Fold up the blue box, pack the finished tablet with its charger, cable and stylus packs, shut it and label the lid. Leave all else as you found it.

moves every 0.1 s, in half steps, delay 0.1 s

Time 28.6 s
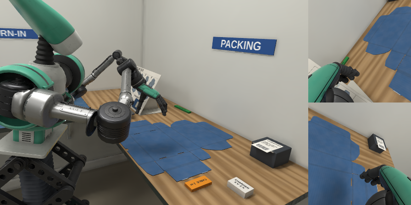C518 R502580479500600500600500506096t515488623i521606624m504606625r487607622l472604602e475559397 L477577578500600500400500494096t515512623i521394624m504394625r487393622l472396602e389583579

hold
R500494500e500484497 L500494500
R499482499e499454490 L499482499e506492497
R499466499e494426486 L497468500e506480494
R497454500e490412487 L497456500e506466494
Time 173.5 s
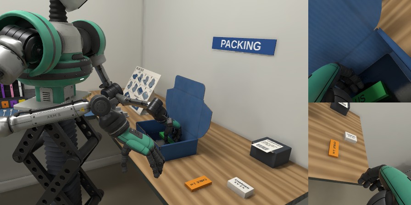C518 R495590385500600501600500505073t515503625i521591626m504591625r487591622l473593608e390550361 L529619490497599512412503452037t516479625i521427626m504427626r488426622l473424610e450577536

R500500497503464500500t500501500i500499500r500499500 L476394513500508500500t499502500i500499500m500499500r500499500l500499500
R500500497504462501500t500503500i500499500 L466420531497518500500t498505500i500497500m500497500r500497500l500497500e493496552
R501500499504462501500t500499500i500501500 L463450551496530501500t499502500i500499500m500499500r500499500l500499500
R504498499503464500500i500499500l500498501 L466474560494536503500t499506500i500495500m500495500r500495500l500495500
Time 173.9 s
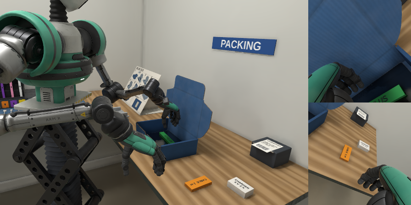C518 R496590385498600503595501531070t515505625i521590626m504590625r487591622l473592608e392545358 L525599493499599511410504458039t516480625i521426626m504426626r488425622l473423610e451576541

R503498500503464500500t500499500r500499500l500500501 L468486561494538503500t500502500i500499500m500499500r500499500l500499500
R501498499501462501500l500498501 L468490558496538501500t500507500i500494500m500494500r500494500l500494499
R503500497504462501500i500499500m500499500l499500500 L466488557496538501500t500501500i500499500m500499500r500499500l500499499
R503500497504464501500t500504500i500499500l500501500 L466488557494538503500t500506500i500494500m500494500r500494500l500495500
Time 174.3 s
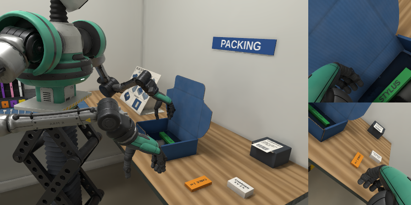C518 R496590385497600504583500555070t515505625i521590626m504590625r487590622l473591609e396543356 L518595505500600508401501483047t515484625i521423626m504422626r488422622l473420610e442573561

R501502499503464503500t500501500 L468488558493538501500t500501500i500499500m500499500r500499500l500499500
R501500499501464501500t500503500i500498500m500499500l500501500 L469488560493538501500t500506500i500493500m500494500r500494500l500494500
R503500497503464500500t500499500i500501500r500499500 L471488558493538501500t500502500i500498500m500498500r500498500l500498500
R503500497503462500500i501500500 L469488557494538503500t500507500i500493500m500493500r500493500l500496500
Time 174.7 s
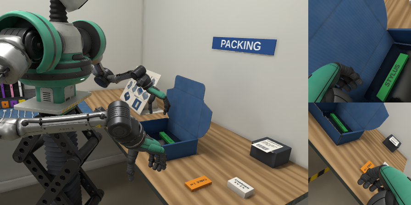C518 R496590384495600505566500575067t515507625i521588626m504589625r487590622l473591608e402545357 L511593517501600504401500511055t515488625i521418626m504418626r488417622l473415609e430562580

R503498497501462501500 L468488552496534501500t500507500i500494500m500493500r500493500l500497499
R501498499503464503500i500499500 L479492533497522500500i500494499
R501500499503464503500i500501500r500499500 Ll500497499
R503502497503464503500t500504500i500498500m500499500 Ll500499500
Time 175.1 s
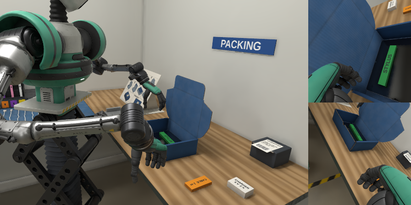C518 R497590384493600505543499590068t515506625i521588626m504588625r488589622l473590609e410547358 L505590527501600500406501534071t515496625i521410626m504410626r488409622l473410609e419547593

R504500496501464501500t500501500i500499500l500501500
R504500499503462500500t500504500i500498500m500498500 Ll500499500
R501498499503464500500t500498500i499500500m500499500
R500498500501478501500
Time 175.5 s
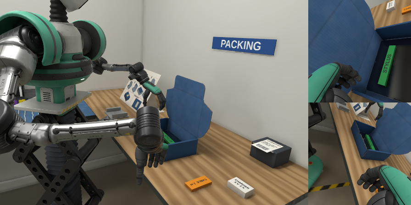C518 R497590383490599505518497598064t515508625i521587626m504587625r488588622l473590609e419548361 L505590527501600500406501534073t515497625i521409625m504409626r488409622l473409608e419547593

Rt500498500
Rl500499500
Ri501500500
hold
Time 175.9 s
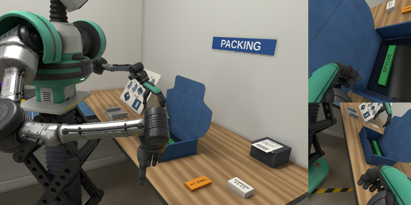C518 R497590383489599505508496600066t515507625i521587626m504587625r488588622l473589609e422549362 L505590527501600500406500534073t515497625i521409625m504409626r488409622l473407608e419547593

hold
R500500500 B501499503
B502496512
B503490526
B504485540
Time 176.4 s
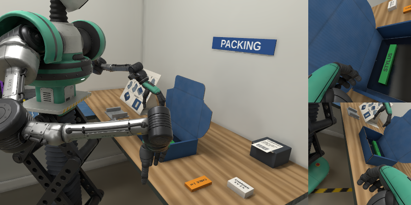C518 R500590385489599504506496600066t515507625i521587626m504587625r488588622l473589609e424549361 L504590529501600500405501531073t515497625i521409625m504409626r488409622l473407608e418547592

B506480553
B508476563
B509473570
B510472575
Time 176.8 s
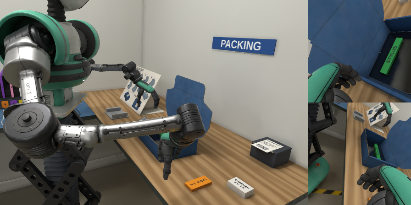C518 R515590391489599503490496599066t515507625i521587626m504587625r488588622l473589609e441549356 L496590534501600500401501516073t515497625i521409625m504409626r488409622l473407608e402547584

B510471578
B510471578
B509473575
B509475568
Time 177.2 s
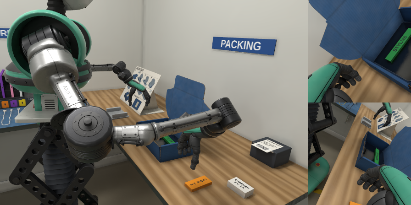C518 R534590404488599500468496595066t515507625i521587626m504587625r488588622l473589609e469549354 L484590539501600500400501494073t515497625i521409625m504409626r488409622l473407608e381547568

B507478559
B506482548
B504487535
B502492521
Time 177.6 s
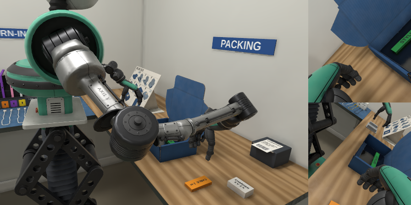C518 R545590416488599498453496588066t515507625i521587626m504587625r488588622l473589609e491549357 L475590541500600501402500478073t515497625i521409625m504409626r488409622l473407608e368547552

hold
hold
hold
hold
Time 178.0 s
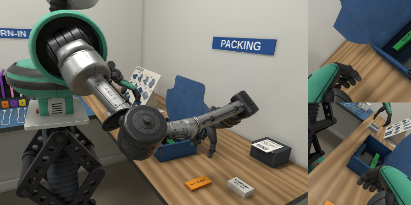C518 R547590418489599498451496587066t515507625i521587626m504587625r488588622l473589609e496549358 L473590542500600501403501475073t515497625i521409625m504409626r488409622l473407608e365547548

hold
hold
hold
hold
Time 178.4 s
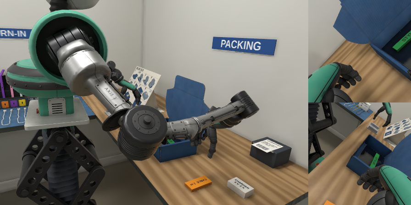C518 R547590418489599498451496587066t515507625i521587626m504587625r488588622l473589609e496549358 L473590542500600501403500476073t515497625i521409625m504409626r488409622l473407608e365547548

R500530500 L516498527
R499560499 L533498552
R497576497500502500500 L541498566
R499570496 L538498561
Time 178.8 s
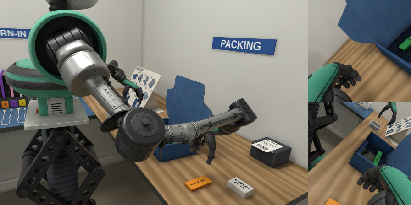C518 R546598418489599498452496587066t515507625i521587626m504587625r488588622l473589609e495550359 L477590548500600500403500476073t515497625i521409625m504409626r488409622l473407608e368546551

R499544496 L524498538
hold
L499498501
hold
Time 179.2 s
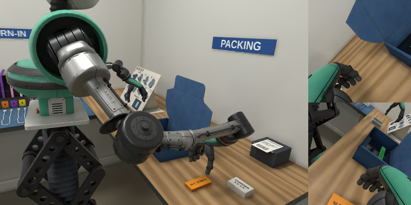C518 R546606417489599498452496588066t515507625i521587626m504587625r488588622l473589609e494553360 L481590555500600500403500476073t515497625i521409625m504409626r488409622l473407608e373546554

R500500500
hold
L501500499
hold
